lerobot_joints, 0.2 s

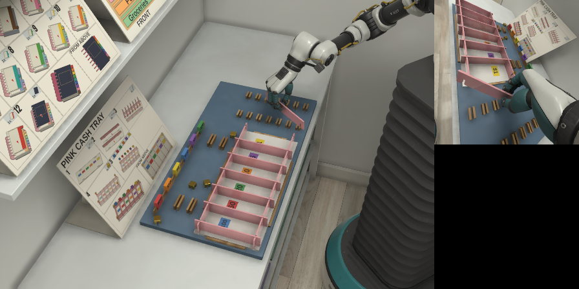R joints -14 44 120 34 -63 23, 394 -354 109, -1 7 -100, 100 2 -1, 0, tips 14 38 124, 23 52 124, 7 53 125, -10 43 56, -22 42 51. Torso joints 457. Base. Camera 1199 756 1261, -32 -64 -70, -88 47 -2
{"j1.pos": -13.9, "j2.pos": 44.4, "j3.pos": 120.4, "j4.pos": 33.6, "j5.pos": -63.1, "j6.pos": 22.6, "grip.pos": 0, "thumb_x.pos": 13.9, "thumb_y.pos": 38.1, "thumb_z.pos": 123.6, "index_x.pos": 22.7, "index_y.pos": 51.8, "index_z.pos": 123.9, "middle_x.pos": 7.0, "middle_y.pos": 53.0, "middle_z.pos": 125.4, "ring_x.pos": -10.4, "ring_y.pos": 43.0, "ring_z.pos": 56.2, "little_x.pos": -22.0, "little_y.pos": 41.9, "little_z.pos": 50.9, "t1.pos": 457.1, "forward.pos": 0.0, "left.pos": 0.0, "turn_left.pos": 0.0}

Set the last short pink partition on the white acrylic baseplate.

{"j1.pos": -10.1, "j2.pos": 44.0, "j3.pos": 117.1, "j4.pos": 41.7, "j5.pos": -61.2, "j6.pos": 10.2, "grip.pos": 0, "thumb_x.pos": 14.6, "thumb_y.pos": 51.0, "thumb_z.pos": 118.7, "index_x.pos": 21.5, "index_y.pos": 45.7, "index_z.pos": 122.1, "middle_x.pos": 6.4, "middle_y.pos": 47.9, "middle_z.pos": 123.2, "ring_x.pos": -10.7, "ring_y.pos": 42.6, "ring_z.pos": 55.9, "little_x.pos": -21.4, "little_y.pos": 41.4, "little_z.pos": 51.0, "t1.pos": 457.1, "forward.pos": 0.0, "left.pos": 0.0, "turn_left.pos": 0.0}
